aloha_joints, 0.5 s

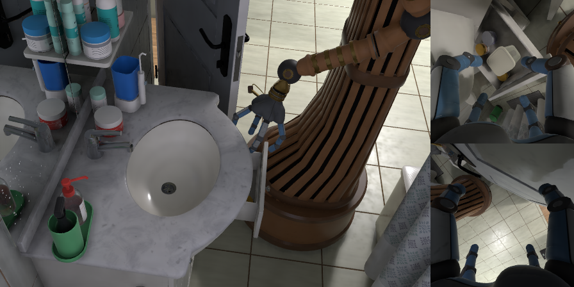R joints -93 -55 80 146 62 -104 134, 410 -260 1203, 9 14 -99, 23 -97 -12, 195, tips 0 -110 179, 109 0 179, 0 109 179, -109 0 179. L joints 7 -37 -5 97 -30 -44 105, 277 302 728, 32 32 -89, 4 -95 -32, 115, tips 0 68 179, 69 0 178, 0 -68 179, -79 1 178. Torso joints 623. Camera 328 1469 1942, 5 -68 -73, -99 -13 6
[0.119, -0.647, -0.088, 1.702, -0.531, -0.762, 1.838, 0.59, 0.000, 0.068, 0.179, 0.069, 0.000, 0.178, 0.000, -0.068, 0.179, -0.079, 0.001, 0.178, -1.623, -0.964, 1.390, 2.553, 1.076, -1.807, 2.336, 1.00, 0.000, -0.110, 0.179, 0.109, 0.000, 0.179, 0.000, 0.109, 0.179, -0.109, 0.000, 0.179, 0.623]

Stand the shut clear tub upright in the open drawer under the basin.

[0.108, -0.783, -0.124, 1.998, -0.476, -0.941, 1.761, 0.59, 0.000, 0.068, 0.179, 0.068, 0.000, 0.178, 0.000, -0.067, 0.179, -0.068, 0.000, 0.178, -1.624, -0.963, 1.391, 2.555, 1.076, -1.808, 2.338, 1.00, 0.000, -0.110, 0.179, 0.109, 0.000, 0.179, 0.000, 0.109, 0.179, -0.109, 0.000, 0.179, 0.622]
